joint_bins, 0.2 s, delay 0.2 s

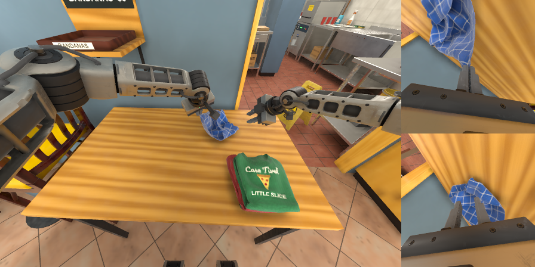R joints 86 48 -104 79 -89 36 -59, 615 -231 139, 51 33 -79, -85 9 -52, 28. L joints 96 9 -108 76 -112 64 -75, 596 9 183, 54 0 -84, -40 88 -25, 2. Torso joints 452. Base. Head 0 45. Camera 121 0 528, 71 0 -71, 0 -100 0

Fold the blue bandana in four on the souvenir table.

128 128 128 128 128 128 128 65 139 142 136 148 127 134 153 8 128 128 128 128 128 128
